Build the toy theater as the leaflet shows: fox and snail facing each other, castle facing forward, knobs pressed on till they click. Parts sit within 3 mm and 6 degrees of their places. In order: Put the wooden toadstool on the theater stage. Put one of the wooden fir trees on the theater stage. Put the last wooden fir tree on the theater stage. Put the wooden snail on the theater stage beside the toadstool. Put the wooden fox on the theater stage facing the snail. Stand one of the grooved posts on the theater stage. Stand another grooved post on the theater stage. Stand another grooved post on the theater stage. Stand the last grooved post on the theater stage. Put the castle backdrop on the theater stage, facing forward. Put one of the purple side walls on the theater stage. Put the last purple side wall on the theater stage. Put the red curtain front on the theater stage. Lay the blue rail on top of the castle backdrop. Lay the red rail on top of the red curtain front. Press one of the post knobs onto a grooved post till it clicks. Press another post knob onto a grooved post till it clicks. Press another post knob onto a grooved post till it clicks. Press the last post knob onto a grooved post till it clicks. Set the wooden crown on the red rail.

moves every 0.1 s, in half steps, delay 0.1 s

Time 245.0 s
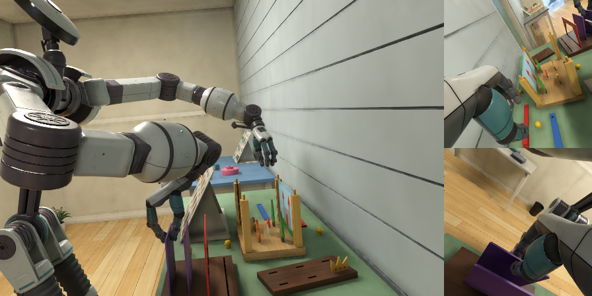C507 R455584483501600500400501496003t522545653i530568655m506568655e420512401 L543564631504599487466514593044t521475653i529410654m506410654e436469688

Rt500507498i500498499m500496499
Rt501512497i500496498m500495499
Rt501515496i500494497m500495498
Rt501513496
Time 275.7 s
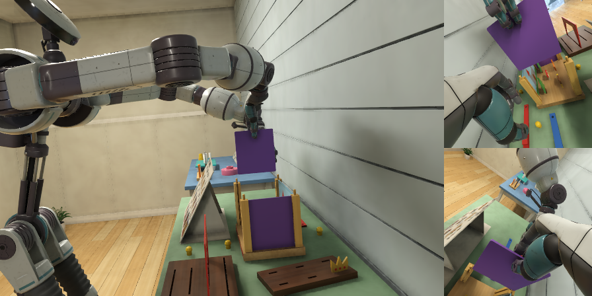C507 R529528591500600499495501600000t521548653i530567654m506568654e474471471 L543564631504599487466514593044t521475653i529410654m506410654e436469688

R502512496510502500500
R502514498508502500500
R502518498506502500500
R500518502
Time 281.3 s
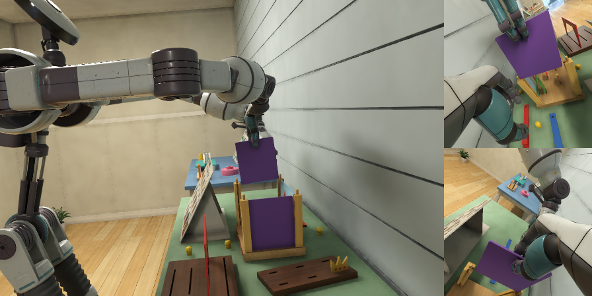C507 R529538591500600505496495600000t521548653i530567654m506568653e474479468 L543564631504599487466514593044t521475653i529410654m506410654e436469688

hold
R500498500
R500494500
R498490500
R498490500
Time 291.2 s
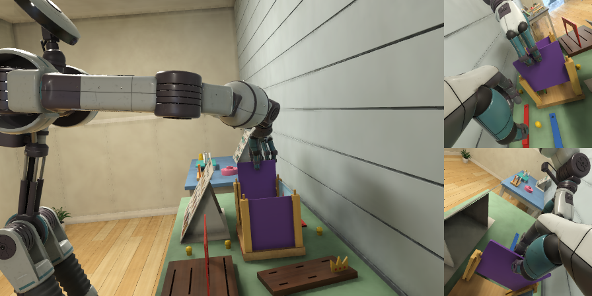C507 R529559591496600505496495600000t521548653i530567654m506568654e473491470 L543564631504599487466514593044t521475653i529410654m506410654e436469688

R500512500
R500512500e500502502
R500510500
R500512500
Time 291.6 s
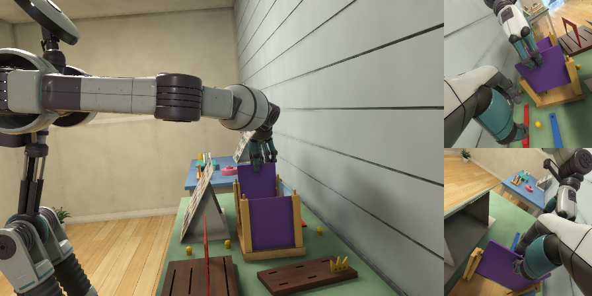C507 R529562591496600505496495600000t521548653i530567654m506568654e473493471 L543564631504599487466514593044t521475653i529410654m506410654e436469688

R500514500
R500512500
R500510500
R500510500
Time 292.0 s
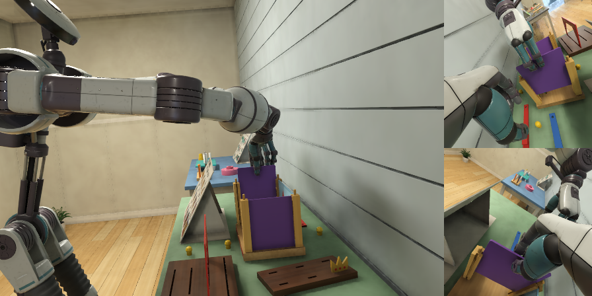C507 R529564591496600505496495600000t521548653i530567654m506568654e473494471 L543564631504599487466514593044t521475653i529410654m506410654e436469688

R498512500
R500512500
R500512500
R500512500
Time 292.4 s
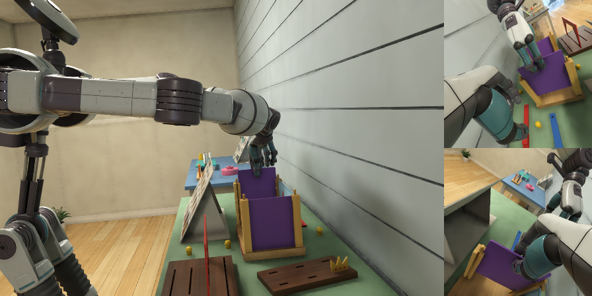C507 R529567591496600505496495600000t521548653i530567654m506568654e473496471 L543564631504599487466514593044t521475653i529410654m506410654e436469688

R500512500
R500512500e500502502
R500512500
R500510500
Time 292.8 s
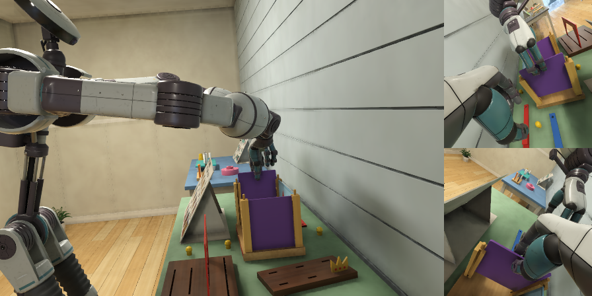C507 R529569591496600505496495600000t521548653i530567654m506568654e473497472 L543564631504599487466514593044t521475653i529410654m506410654e436469688

R500512500
R500510500
R500510500
R500510500
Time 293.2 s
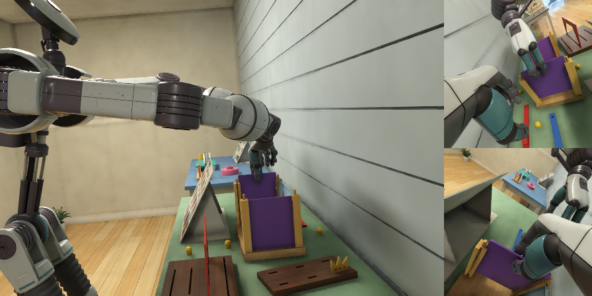C507 R529572591496600505496495600000t521548653i530567654m506568654e473498472 L543564631504599487466514593044t521475653i529410654m506410654e436469688

R500512500
R498512500
R498512500
R498510500
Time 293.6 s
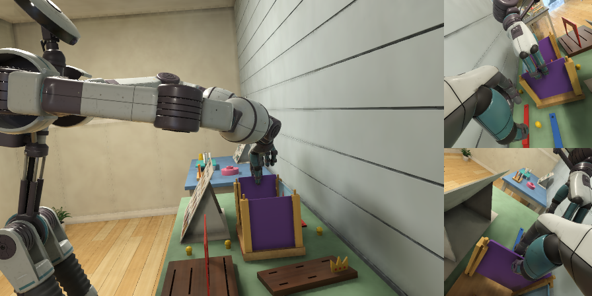C507 R529574591496600505496495600000t521548653i530567654m506568654e472499472 L543564631504599487466514593044t521475653i529410654m506410654e436469688

R500510500
R500510502
R500512502
R500512500e500502502
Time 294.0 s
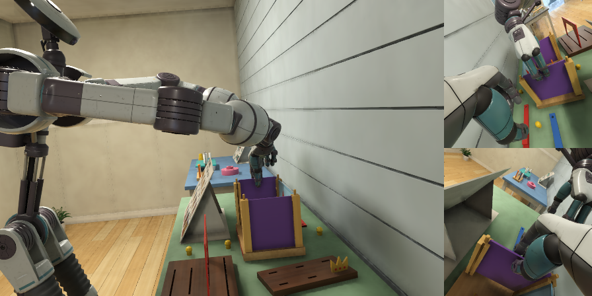C507 R529576591496600505496495600000t521548653i530567654m506568654e472501473 L543564631504599487466514593044t521475653i529410654m506410654e436469688

R500512498
R500510500
R500510500
R500508502
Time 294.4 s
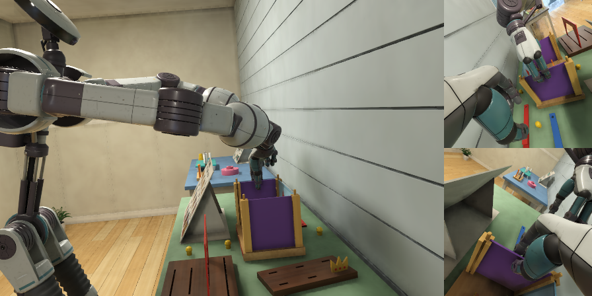C507 R529579591496600505496495600000t521548653i530567654m506568654e472502473 L543564631504599487466514593044t521475653i529410654m506410654e436469688

R500508500
R498510500m501495497
R500500500
hold
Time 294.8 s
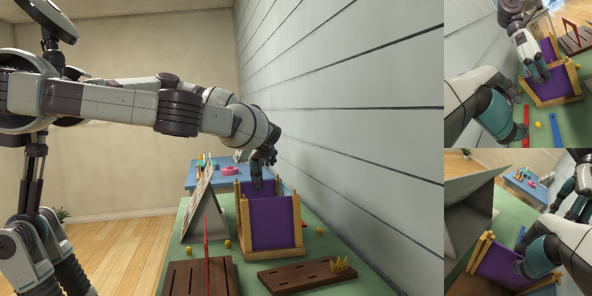C507 R529579591497600505496495600000t521548653i530567654m506568654e472502473 L543564631504599487466514593044t521475653i529410654m506410654e436469688

hold
hold
hold
hold
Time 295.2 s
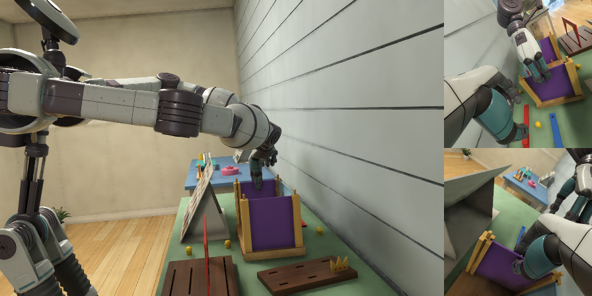C507 R529579591496600505496495600000t521548653i530567654m506568654e472502473 L543564631504599487466514593044t521475653i529410654m506410654e436469688

Rt501507498i500496499m500497499
Rt500501500i500499500m500499500
Rt500499500i500501500m500501500
hold
Rt500499500i500501500m500501500
Ri500501500m500501500
Rt500496500i500505500m500505500
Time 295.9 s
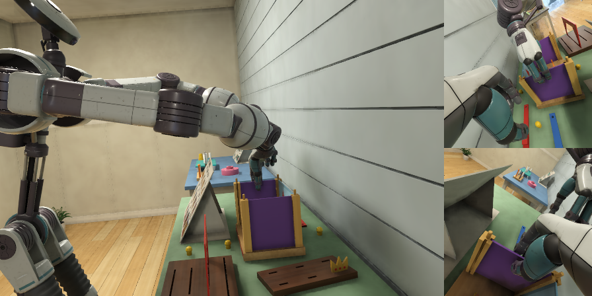C507 R529579591496600505496495600003t521546653i530569655m506569654e472502473 L543564631504599487466514593044t521475653i529410654m506410654e436469688

Rt501491500i500509500m500508500
Rt501491500i500510500m500509500
hold
Rt500497500
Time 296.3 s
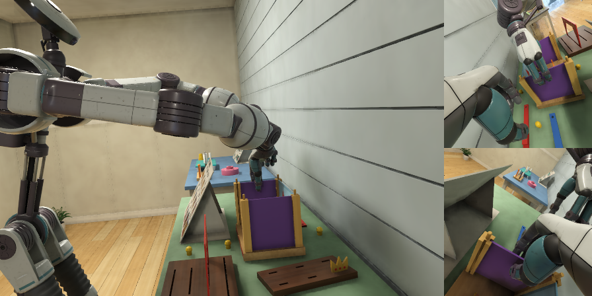C507 R529579591496600505496495600020t522537653i530578655m506578654e472502473 L543564631504599487466514593044t521475653i529410654m506410654e436469688

Rm500502500
hold
hold
R500494498
R500484498
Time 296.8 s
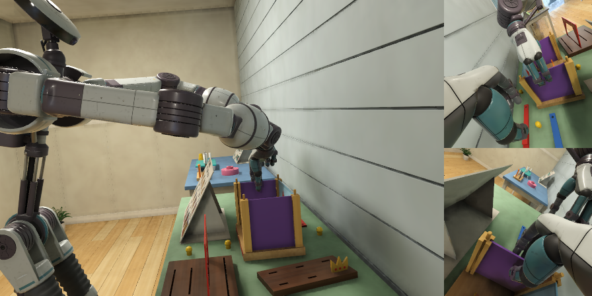C507 R529579591496600505496495600024t522536653i530580655m506581654e472502473 L543564631504599487466514593044t521475653i529410654m506410654e436469688

R500472498
R498460500
R500446498
R500430494500502502500e504458484
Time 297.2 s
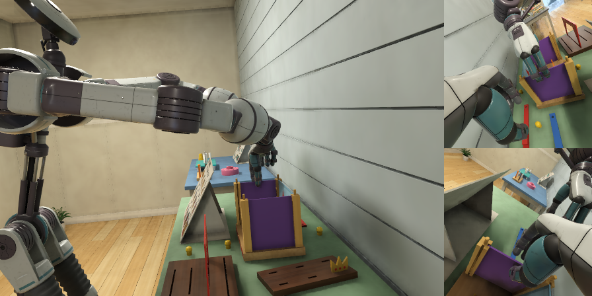C507 R528573591497600505496495600024t522536653i530580655m506581654e472500472 L543564631504599487466514593044t521475653i529410654m506410654e436469688

R493430478500508502500
R483442452500518500500
R472464429498528500500e478450405
R468482413498534502500
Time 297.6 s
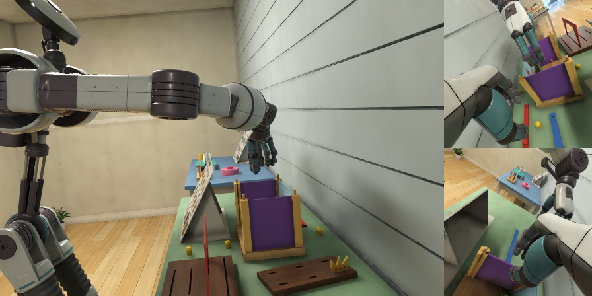C507 R526560585497600505505495600024t522536653i530580655m506581654e472491464 L543564632504599487466514593044t521475653i529410654m506410654e436469688

R466494409500536502500e463452397
R466504407500536502500
R466504407498536500500
R466502407498536500500e452460411
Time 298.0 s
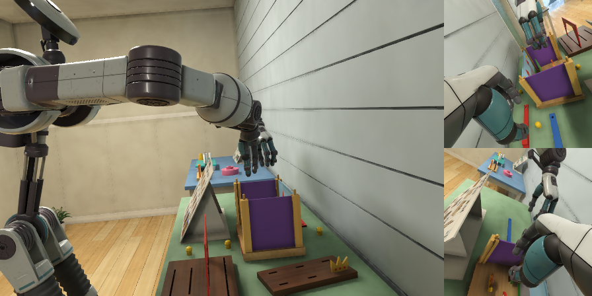C507 R520559567498600505530496595024t522536653i530580655m506581654e465482444 L543564631504599487466514593044t521475653i529410654m506410654e436469688

R464500405498536502500
R466496403498536502500
R468496405498536502500e440480419
R472498407498536502500
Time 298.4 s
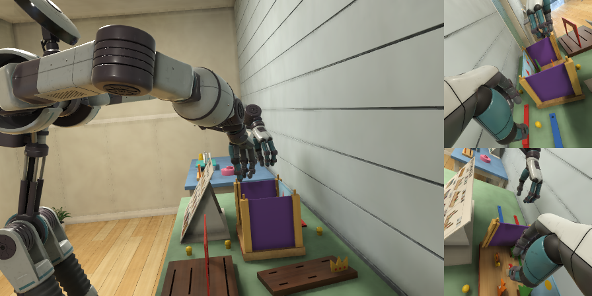C507 R513559547499600504553497585024t522536653i530580655m506581654e454475426 L543564631504599487466514593044t521475653i529410654m506410654e436469688

R472498409498536502500
R468500411498536502500
R466496411496536500500e432504434
R464498411496536500500
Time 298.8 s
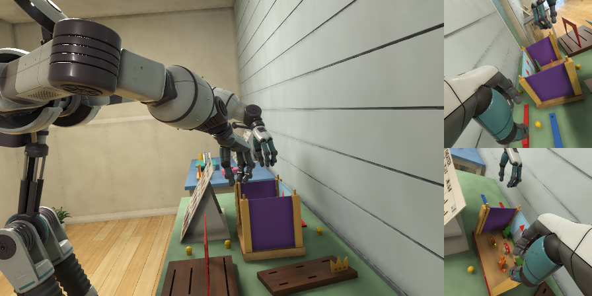C507 R506559529499600504573498569024t522536653i530580655m506581654e441475410 L543564631504599487466514593044t521475653i529410654m506410654e436469688

R462502413496536500500
R462506413498536502500e429508446
R462506413498536502500
R462510415496538500500
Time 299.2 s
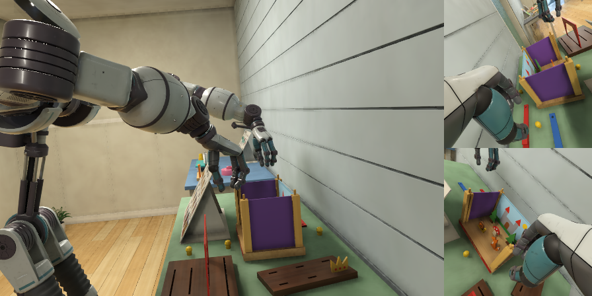C507 R499559511500600503588499548024t522536653i530580655m506581654e426477398 L543564631504599487466514593044t521475653i529410654m506410654e436469688

R458520419496538500500
R456534425496536502500
R454544431498534502500
R454548439498532502500e453514477
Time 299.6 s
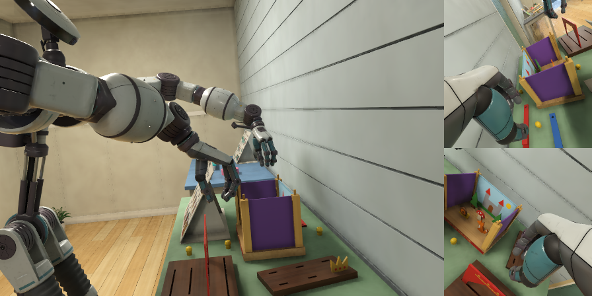C507 R490564495500600502597500524024t522536653i530580655m506581654e411480390 L543564631504599487466514593044t521475653i529410654m506410654e436469688

R459548449498528500500
R469548463496522500500
R479550477496514500500
R490550488
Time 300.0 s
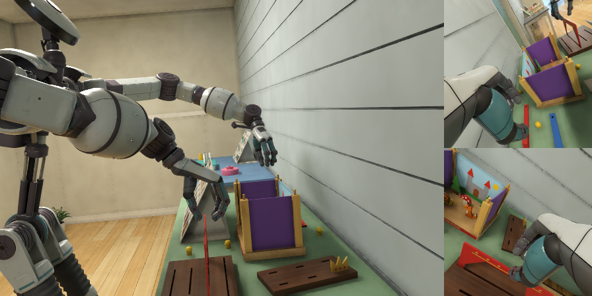C507 R483573485500600501600500506024t522536653i530580655m506581654e403483386 L543563631504599487466514593044t521475653i529410654m506410654e436469688

R496548496500502500500
R498540500
R498530500
R500522500
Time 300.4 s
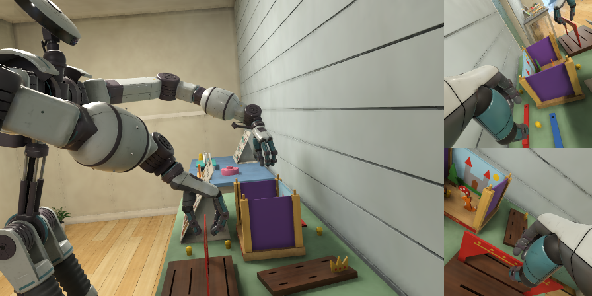C507 R482582485500600501600500504024t522536653i530580655m506581654e404487386 L543564631504599487466514593044t521475653i529410654m506410654e436469688

R498514500
R500508502
hold
R500500500
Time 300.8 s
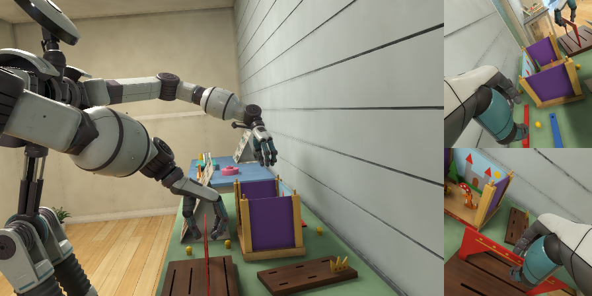C507 R481585485500600501600500504024t522536653i530580655m506581654e405488387 L543564631504599487466514593044t521475653i529410654m506410654e436469688

hold
hold
hold
Rt500504500i500496500m500497500
Rt500505500i500495500m500496500
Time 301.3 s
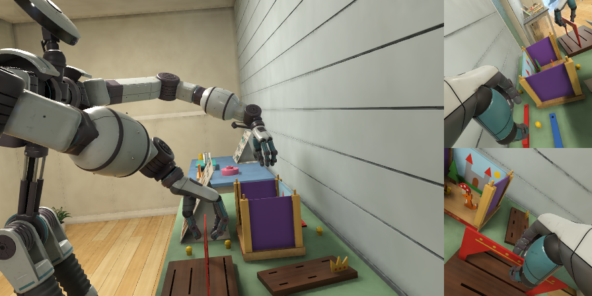C507 R481585485500600501600500504024t522536653i530580655m506581654e405488387 L543564631504599487466514593044t521475653i529410654m506410654e436469688

Rt500505500i500494500m500496500
Rt500505500i500494500m499495500
Rt500504500i500494500m499495500
Rt500504500i500494500m500495500
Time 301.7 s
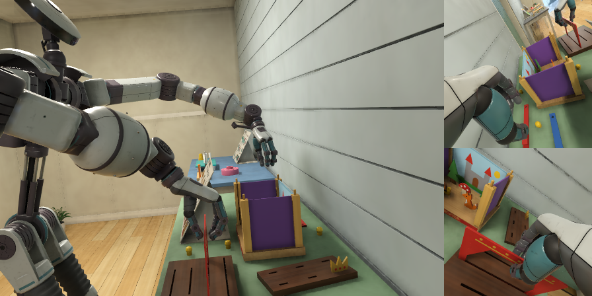C507 R481585485500600501600500504013t522541653i530574655m506576654e405488387 L543564631504599487466514593044t521475653i529410654m506410654e436469688

Rt500505500i500494500m500495500
Rt499505500i500494500m500495500
Rt499505500m500495500
Rt500499500i500499499m500495500
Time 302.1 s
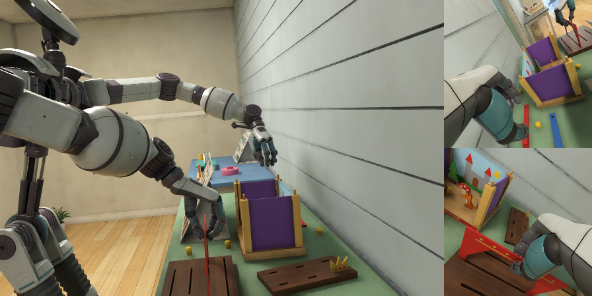C507 R481585485500600501600500504002t522546654i530568656m506569654e405488387 L543564631504599487466514593044t521475653i529410654m506410654e436469688

Rt501506498i499494498m500500499
Rt501511496i499492497m500499499
Rt501516494i499490496m501499498
Rt501515495m501497498
